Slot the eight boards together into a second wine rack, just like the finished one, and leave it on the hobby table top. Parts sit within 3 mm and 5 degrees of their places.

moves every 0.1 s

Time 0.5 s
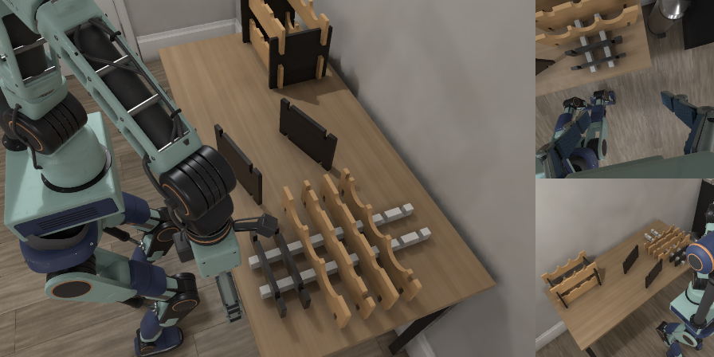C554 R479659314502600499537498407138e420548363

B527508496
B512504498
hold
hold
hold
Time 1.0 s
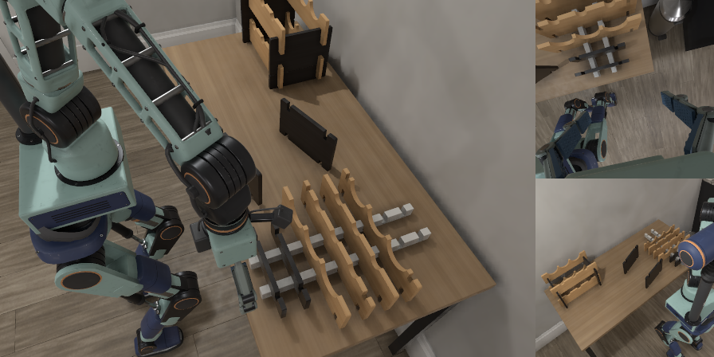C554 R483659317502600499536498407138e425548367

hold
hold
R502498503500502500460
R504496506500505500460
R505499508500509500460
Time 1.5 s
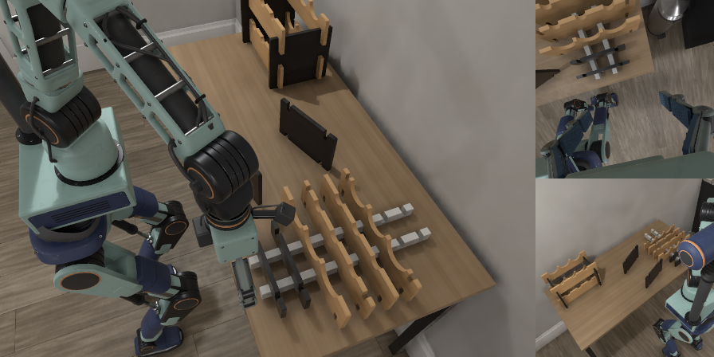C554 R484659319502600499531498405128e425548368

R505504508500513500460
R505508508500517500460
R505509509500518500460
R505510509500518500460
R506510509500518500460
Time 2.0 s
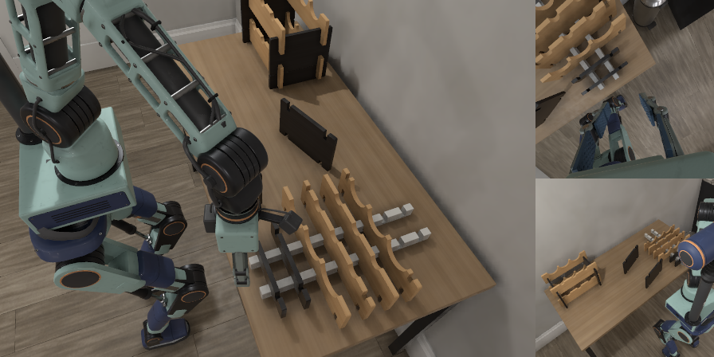C554 R487663323501600498500498400057e427548369

R506511508500518500474
R506511509500518500500
R505512509500518500500
R505512509500518500500
R505512508500519499500
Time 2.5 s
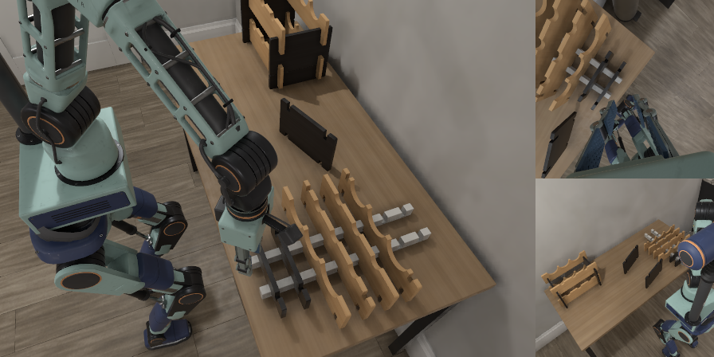C554 R490669328500600498466498406038e432550371

R505512508500519499500
R505512509500518500500
R506513509500518500500
R506513509500518500500
R505513508500518500500
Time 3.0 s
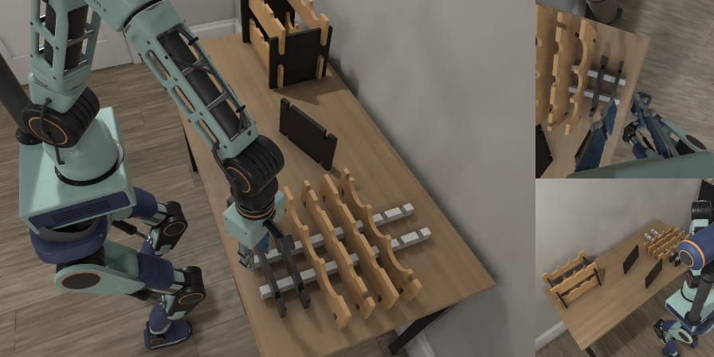C554 R494676332500600498436498423038e437552373

R505514509500518500500
R505515508500518500500
R506516508500518499500
R506516507500518499500
R505518508500518500500
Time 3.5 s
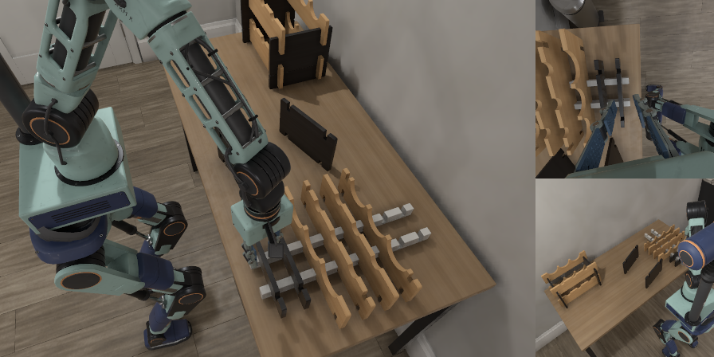C554 R497685336499600498414498449038e443555375

R504520508500516500500
R505524508500512500500
R505526507500508500500
R504523506
R502515503
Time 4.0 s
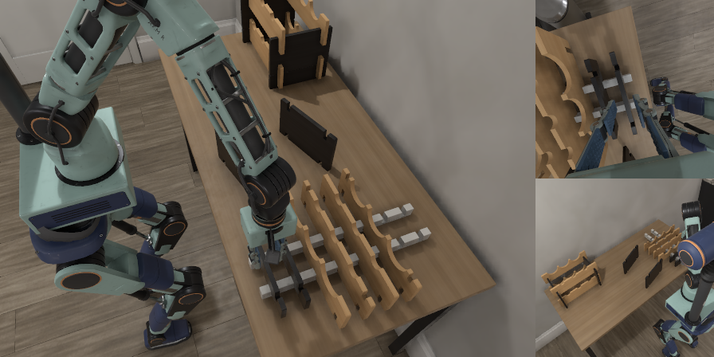C554 R499697340498600498407498464038e452561376

R500507501
R500502500500500499500
hold
hold
R500508500
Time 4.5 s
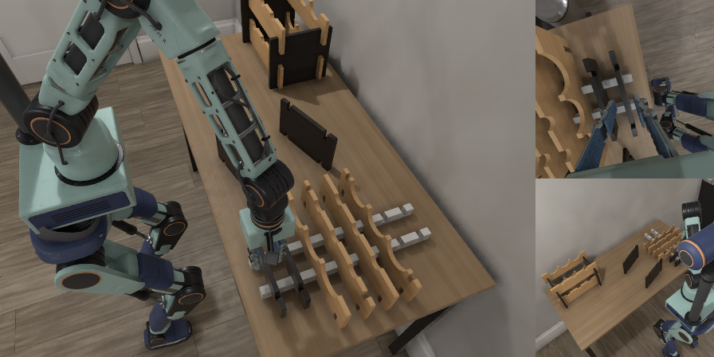C554 R499698340499600498407499464038e452562376

R500518500
R499525500
R499526501
R499521501
R499514500
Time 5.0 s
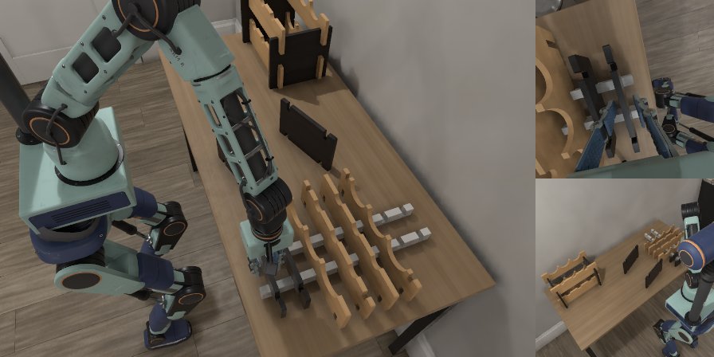C554 R498710340499600498407498464038e459568373

R500506500
hold
R500500500
hold
R500500500500500500462
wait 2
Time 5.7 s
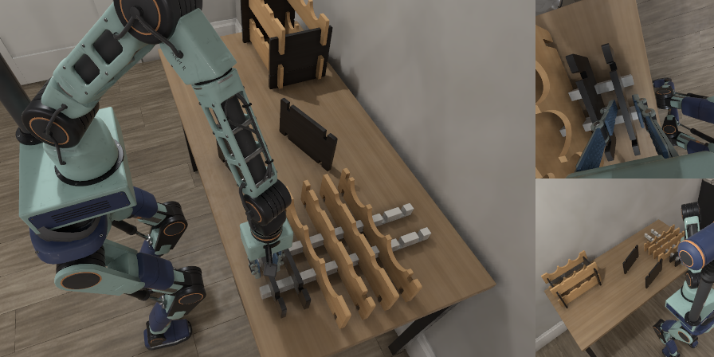C554 R498711340499600498407498464032e459569372

hold
hold
hold
hold
hold
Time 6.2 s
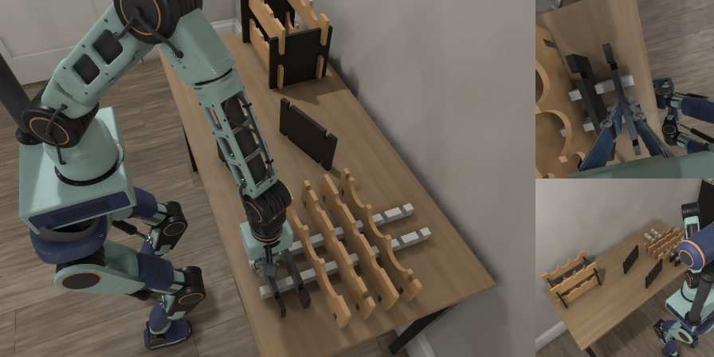C554 R498711340499600498407498464011e459569372

R500499500
R500492500
R500484500
R500473500
R500465502
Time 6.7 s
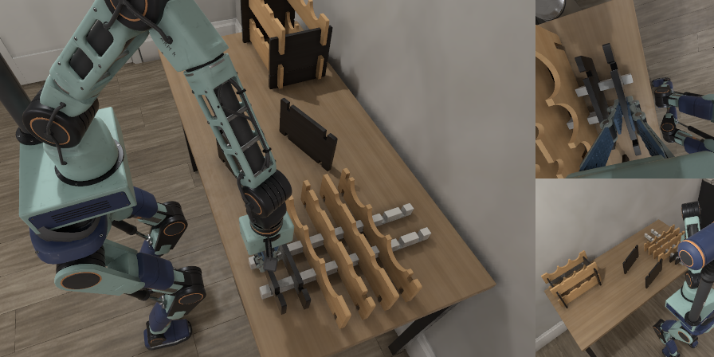C554 R498703340499600498407499464011e456565374

R499456506
R497452513500499501500
R494454524500497501500
R492460534500494501500
R492467541500489500500
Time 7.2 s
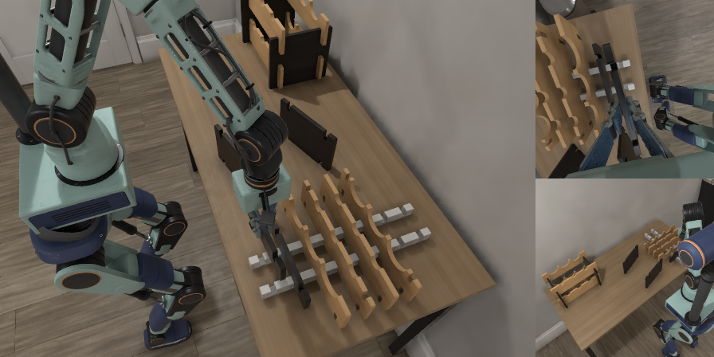C554 R495679352499600498409499458011e438552383

R492474544501485501500
R491479546501483501500
R490482546500482501500
R489485547500481500500
R489488546501482500500
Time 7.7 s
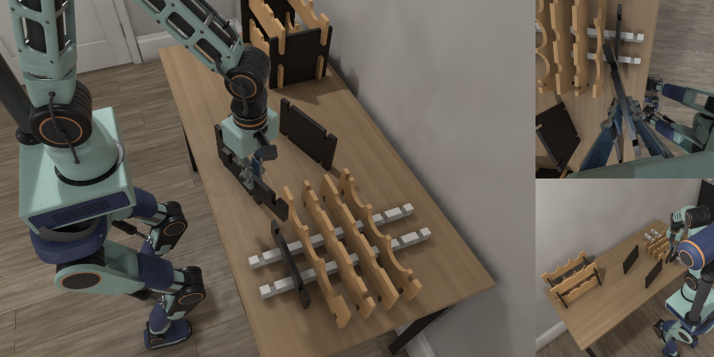C554 R489669377500600497428498431011e421545387

R490489546501482501500
R490489546501481501500
R490490548501481500500
R490491547501482500500
R490493548500481501500
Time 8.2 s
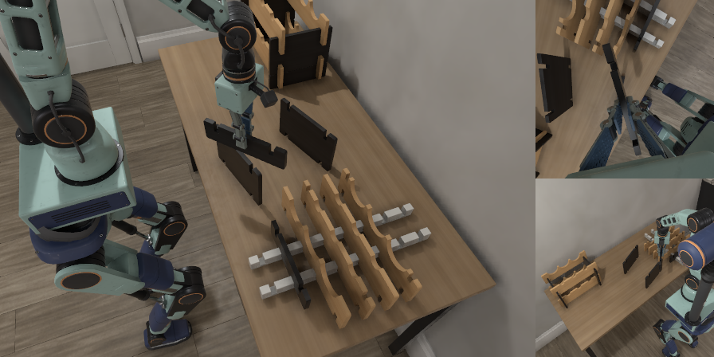C554 R483664403501600498456498410011e412543389

R490495547500481501500
R491497547501482500500
R492497546501482500500
R491500546501482500500
R489503546501482500500
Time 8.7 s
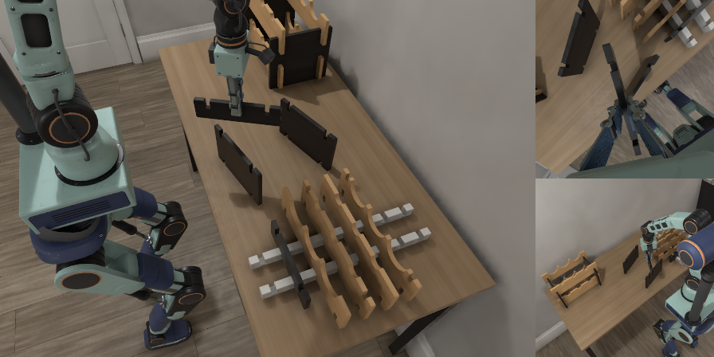C554 R477663428501600498489498401011e412544393

R489506547501481500500
R489510547501481500500
R489515546501482500500
R489519547501482500500
R490526545500484500500
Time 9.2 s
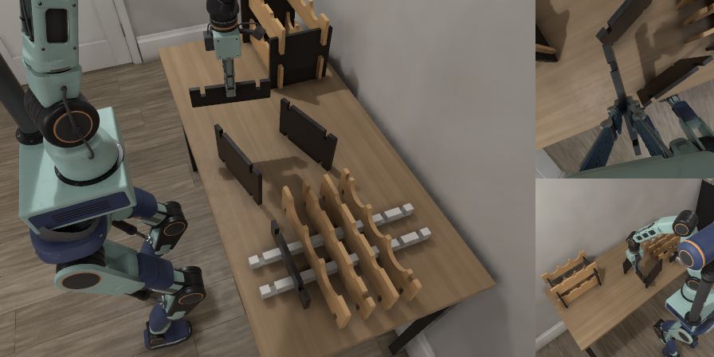C554 R470671454502600498524498403011e418547403

R493533540500487500500
R494540533501491500500
R493545527502494500500
R494547519
R497547513
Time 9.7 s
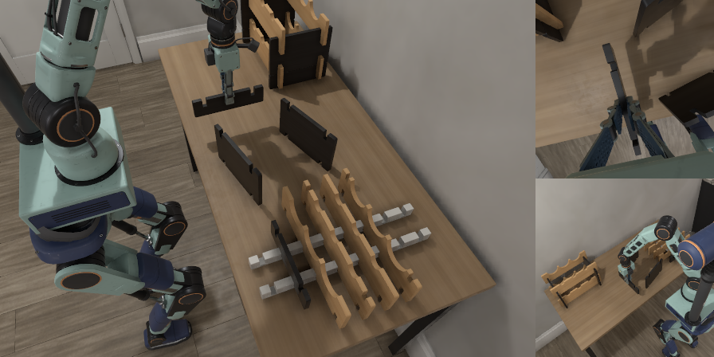C554 R466694469501600499536498407011e430557421

R499540507
R500533503
R501522501
R501514500500500500500
R500507500
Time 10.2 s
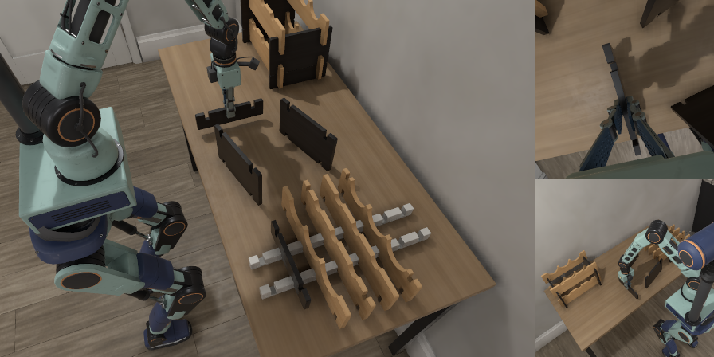C554 R466708471501600499536498407011e436565429

R500502499
hold
hold
R500507500499500499500
R500514501499500498500
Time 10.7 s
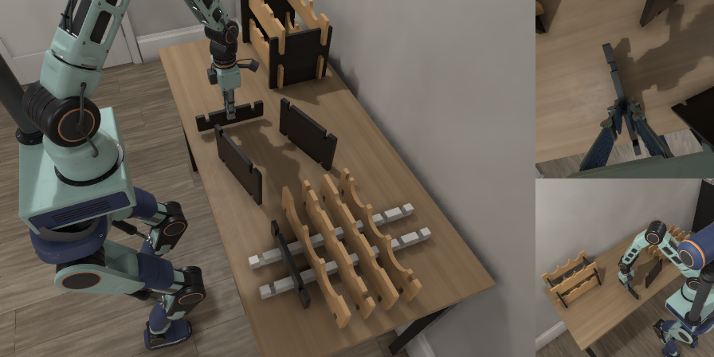C554 R466710470502600498536497407011e436566431

R500515501
R500510500500500499500
R500505500
hold
hold
R500500500500500500500
